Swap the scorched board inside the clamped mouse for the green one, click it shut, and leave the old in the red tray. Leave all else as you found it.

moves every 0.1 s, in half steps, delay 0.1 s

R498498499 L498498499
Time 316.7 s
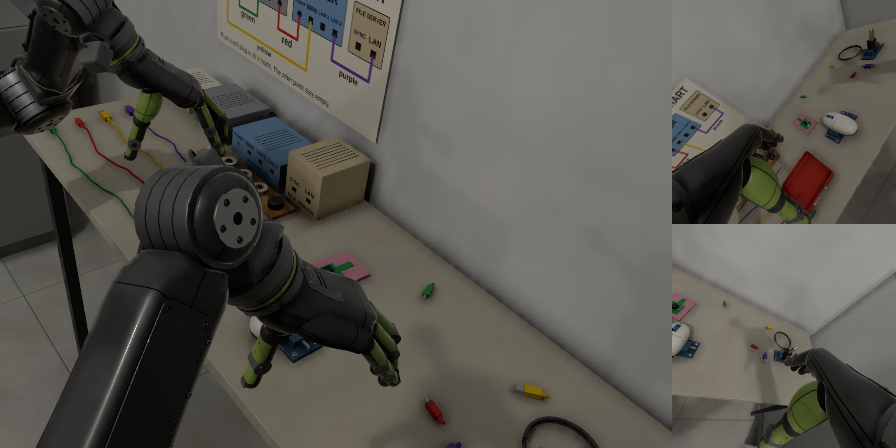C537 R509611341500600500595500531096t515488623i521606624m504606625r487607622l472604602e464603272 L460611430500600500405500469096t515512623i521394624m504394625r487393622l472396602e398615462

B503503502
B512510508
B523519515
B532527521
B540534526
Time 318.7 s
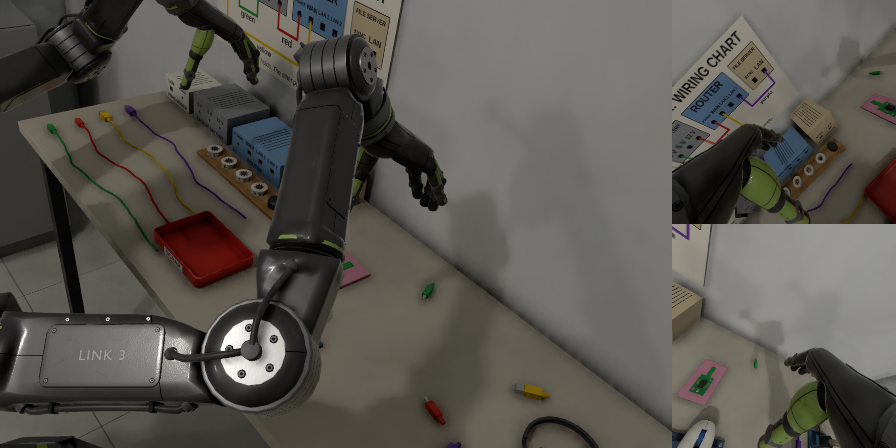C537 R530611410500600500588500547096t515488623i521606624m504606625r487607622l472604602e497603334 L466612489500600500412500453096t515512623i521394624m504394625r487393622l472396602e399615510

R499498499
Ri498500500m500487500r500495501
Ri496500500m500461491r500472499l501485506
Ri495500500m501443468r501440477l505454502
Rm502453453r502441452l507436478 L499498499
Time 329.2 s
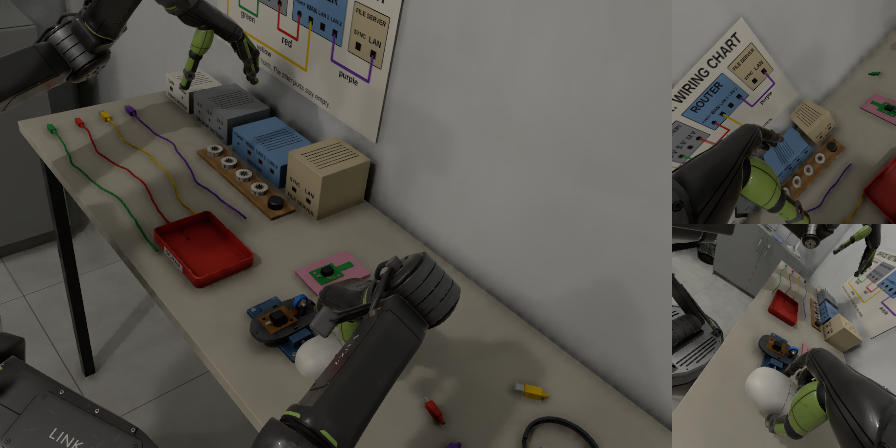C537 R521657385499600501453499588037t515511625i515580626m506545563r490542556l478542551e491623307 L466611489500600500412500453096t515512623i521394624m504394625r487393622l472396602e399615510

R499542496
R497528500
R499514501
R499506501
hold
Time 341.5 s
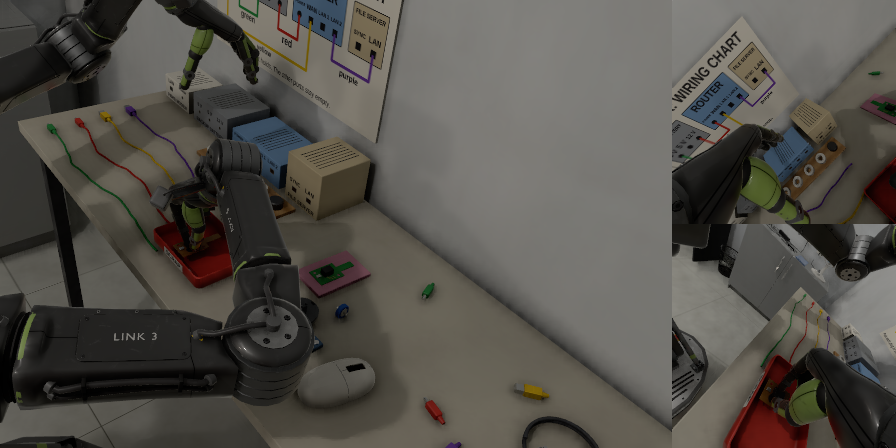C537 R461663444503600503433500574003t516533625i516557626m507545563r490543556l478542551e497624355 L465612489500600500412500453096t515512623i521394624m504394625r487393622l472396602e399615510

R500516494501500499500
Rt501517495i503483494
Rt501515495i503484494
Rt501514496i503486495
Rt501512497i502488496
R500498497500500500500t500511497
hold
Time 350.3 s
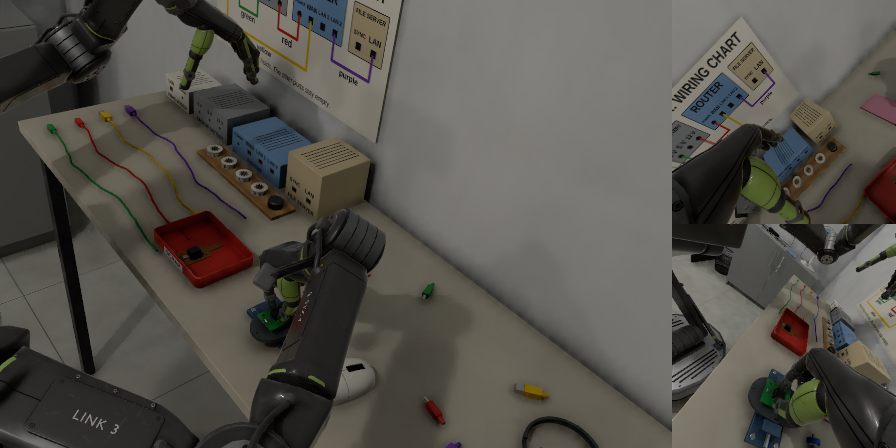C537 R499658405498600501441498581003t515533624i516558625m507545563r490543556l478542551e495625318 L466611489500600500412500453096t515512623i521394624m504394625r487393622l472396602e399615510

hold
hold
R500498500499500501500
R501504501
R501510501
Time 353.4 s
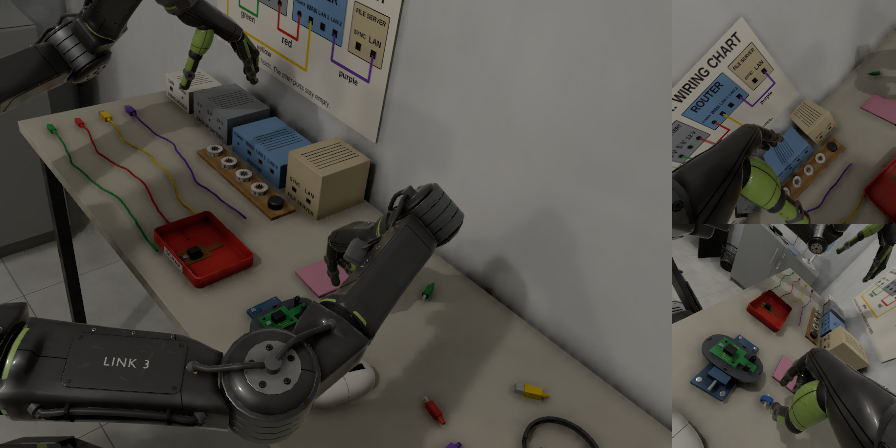C537 R523656417500600500436500576014t515526624i515567625m506543574r490540566l479539559e499621342 L465611489500600500412500453096t515512623i521394624m504394625r487393622l472396602e399615510

R500526497500490500500
R500536497500490500500
R499534499500492500500
R497524500
hold
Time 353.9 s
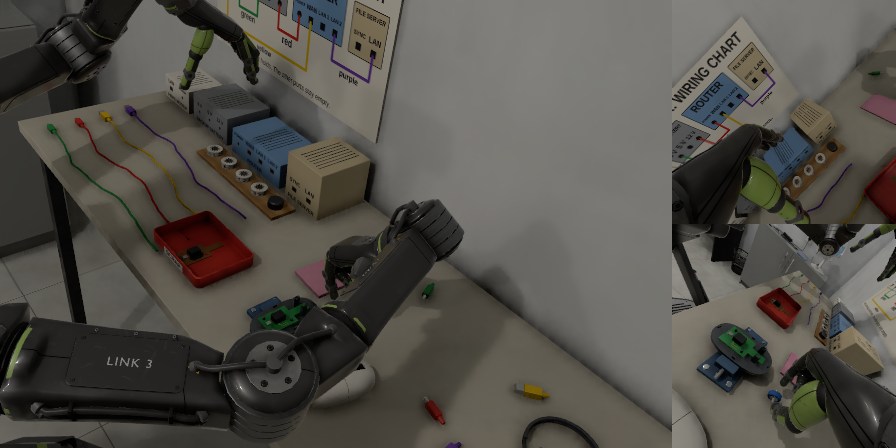C537 R524662417500600500430500571014t515526624i515567625m506543574r490540566l479539559e498624344 L466612489500600500412500453096t515512623i521394624m504394625r487393622l472396602e399615510

R499502499
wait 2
Rt500503500i500496500
R497496500
Ri500496500
Rt500503500i500496500
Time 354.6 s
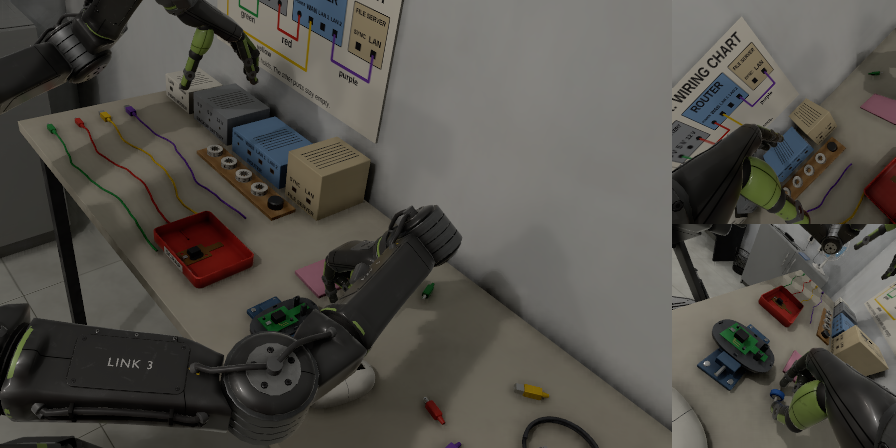C537 R524665417500600500429500571011t515528624i515565625m506543574r490540566l479539559e498625344 L466612489500600500412500453096t515512623i521394624m504394625r487393622l472396602e399615510

Ri500496500
Rt500503500i501496500
Rt500503500i501495500
hold
Rt500503500i500496500
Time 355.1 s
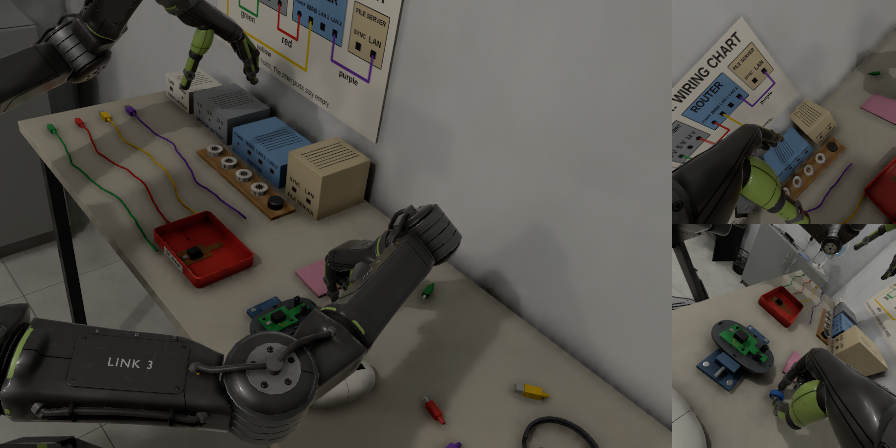C537 R524665417500600500429500571004t515532624i516559625m506543574r490540566l479539559e498625344 L465612489500600500412500453096t515512623i521394624m504394625r487393622l472396602e399615510

R499496499i500495500
R499486499t500503500
R497472500499502499500t500503501i501496500
R493450498497504497500t500503499i501497498r500500499
R483436494494506494500m500500498r500500498l500500498
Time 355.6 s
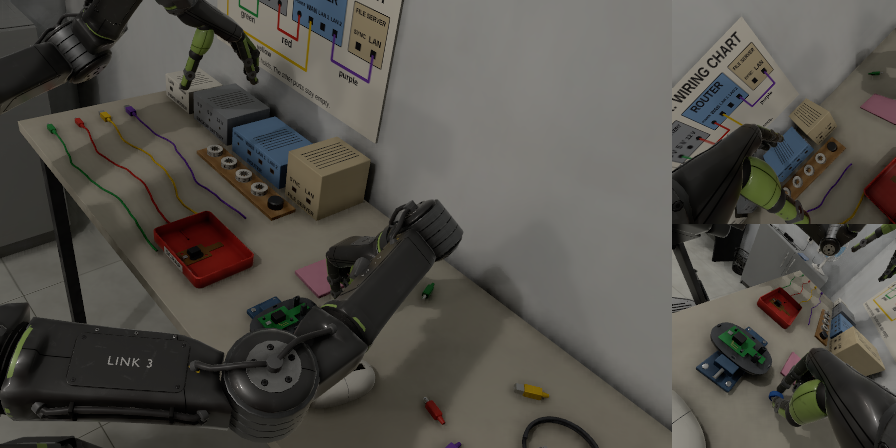C537 R524662417500600500430500571000t515534624i516555626m506543574r490540566l479539559e498623344 L466612489500600500412500453096t515512623i521394624m504394625r487393622l472396602e399615510

R458440488492508491500t500506498i500494498m500500497r500500497
R435456482489508491500m500500497
R431480481490508493500m500500497r500501498l500501498
R439498484494506494500
R458510488497504497500
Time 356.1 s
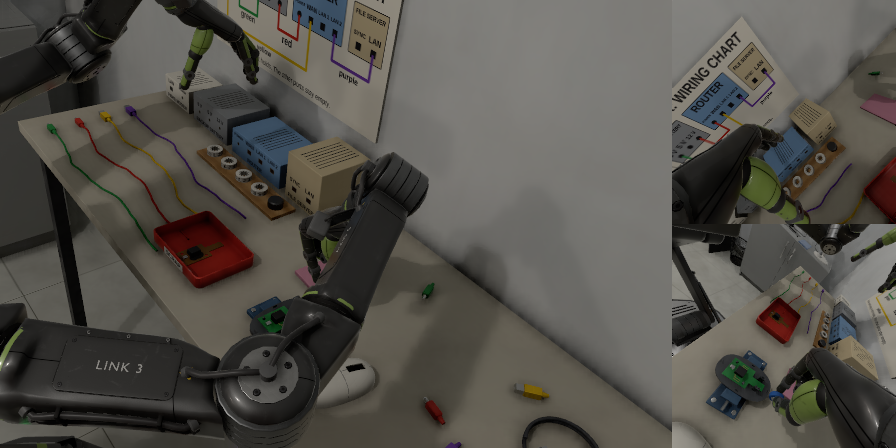C537 R512650414507599492435511575000t515535624i516554626m506544571r490540563l479539557e499617336 L465611489500600500412500453096t515512623i521394624m504394625r487393622l472396602e399615510

R476514493
R490510496
hold
hold
hold
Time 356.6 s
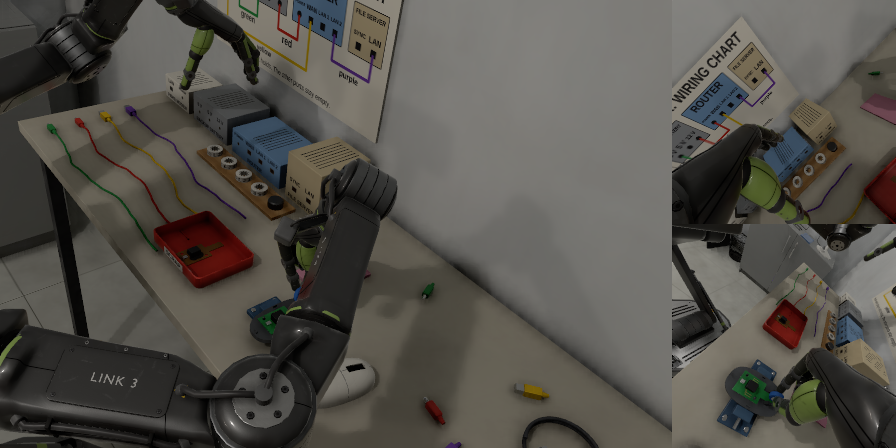C537 R506652412508599491437512576000t515535624i516554626m506544569r490541562l478540556e498618331 L466612489500600500412500453096t515512623i521394624m504394625r487393622l472396602e399615510

R501508499501504501500
R503518497503506503500t502505499r500500499
R503518497503504503500
R500510500
R496502504
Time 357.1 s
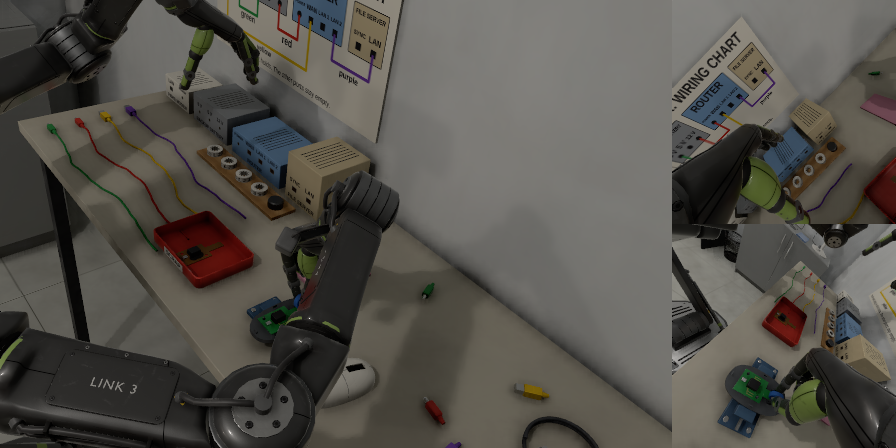C537 R507656412506599492439510578000t516535624i516554626m506544569r490541562l478540556e498620330 L466612489500600500412500453096t515512623i521394624m504394625r487393622l472396602e399615510

R494500506503500500500
R497500500507500504500
R501502496513500510500
R503502494514500512500
R501500496511500509500
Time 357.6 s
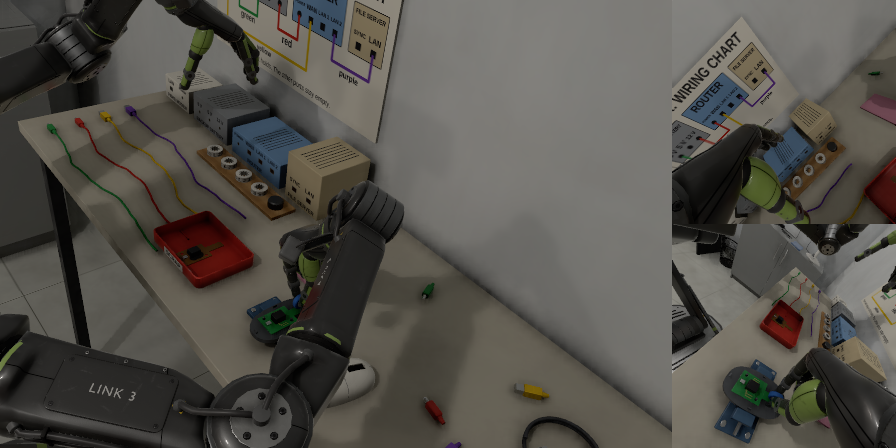C537 R507656412501600498438502579000t516534625i516553626m506543569r490541561l478540556e498622329 L466611489500600500412500453096t515512623i521394624m504394625r487393622l472396602e400615510

R500500497507500504500
hold
hold
Rt500504499i500497499
Rt500502500i500499500
R497500500t500499500i500501500
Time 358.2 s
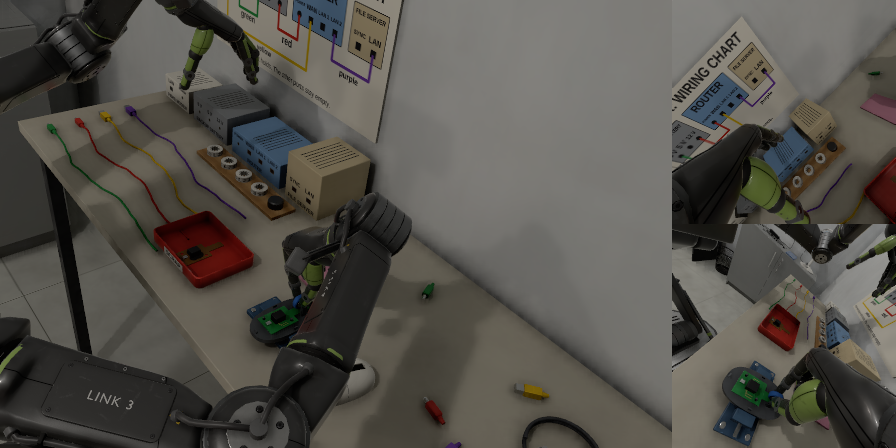C537 R507656412498600503438497579000t516534625i516553626m506544569r490541561l478540556e497624327 L465611489500600500412500453096t515512623i521394624m504394625r487393622l472396602e399615510

Rt500497500i500503500
R497490497t500495500i499505500
R502480493499502501500t500483499i499521499m500500502r500500502l500500502
R515478475500504500500t500473499i499530499
R526484452500508500500i500528499m500499503
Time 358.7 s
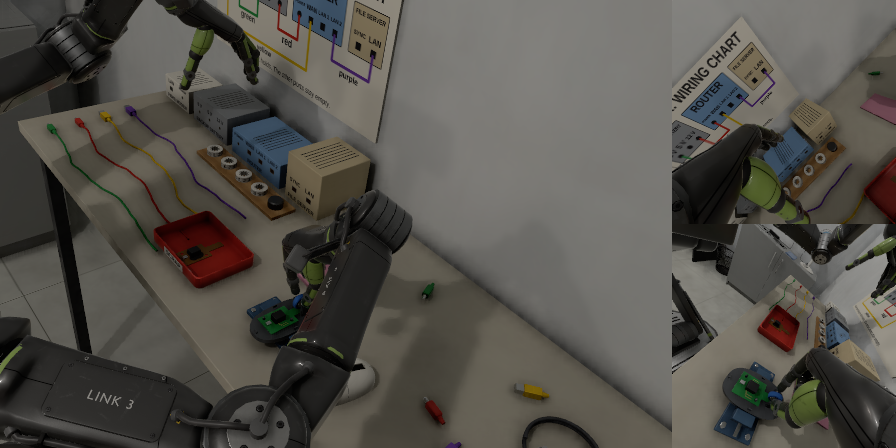C537 R507655412498600502439497579009t516528625i516560626m506544570r490541562l478540556e497623327 L466612489500600500412500453096t515512623i521394624m504394625r487393622l472396602e399615510

R536490431499514499500t500487500i500516500m500500502r500500502l500500501
R541494419499518499500m500500503l500500501
R541496419499518499500r500500502
R538500427497516500500r500499501
R532508441497514500500r500499501l501499501
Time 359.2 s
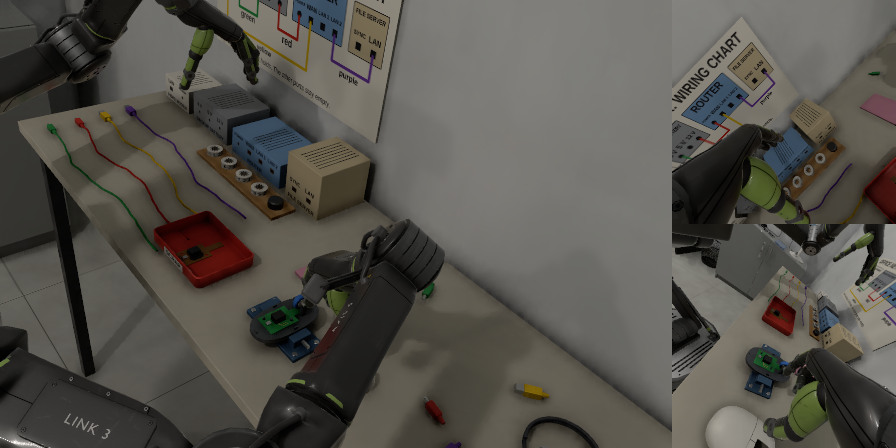C537 R517652394499600502449498586045t516506624i515588626m506543574r490541565l478540558e494622313 L466611489500600500412500453096t515512623i521394624m504394625r487393622l472396602e399615510

R523512455499510499500
R513514473
R504512487499502499500
R499508496
hold
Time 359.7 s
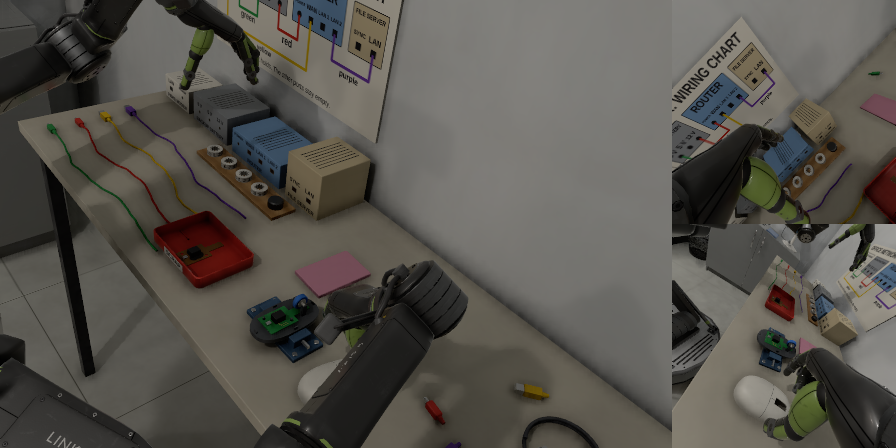C537 R523656384500600501456499590045t516506625i515588626m506543574r490540566l479539559e491623307 L466611489500600500412500453096t515512623i521394624m504394625r487393622l472396602e399615510

hold
hold
R496508501
R493522501
R493538501500498500500
R493546501
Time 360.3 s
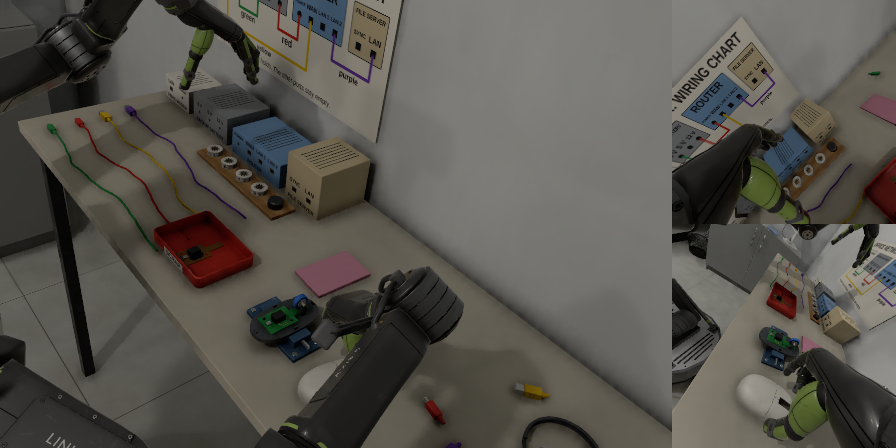C537 R522659384500600500456500590045t516506625i515588626m506543574r490540566l479539559e491624306 L466611489500600500412500453096t515512623i521394624m504394625r487393622l472396602e400615510

R496538501
R499526499
R499512499
hold
hold
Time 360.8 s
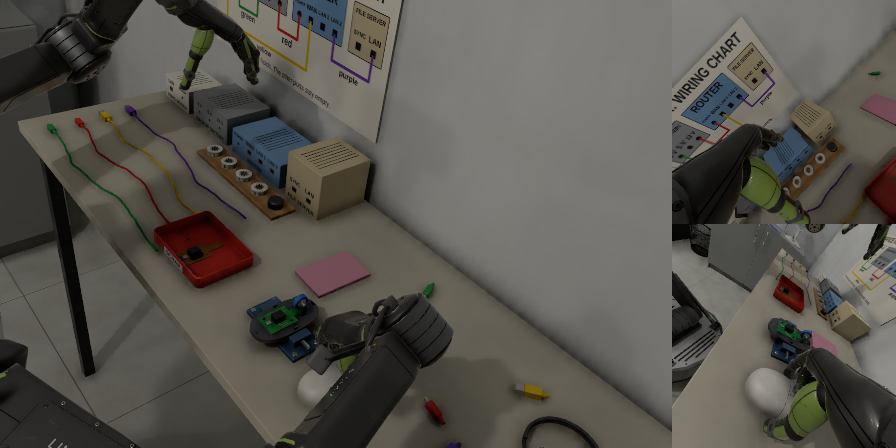C537 R521668384500600500456500590045t516506625i515588626m506543574r490540566l479539559e490627305 L466611489500600500412500453096t515512623i521394624m504394625r487393622l472396602e400615510

hold
Rt500511500i500489500
Rt500503500i500497500m500500499
Rt500502500i500497500m500501500
Rt499500500i500498500
Rt500506500i501492500m500500499r500501499l500500499
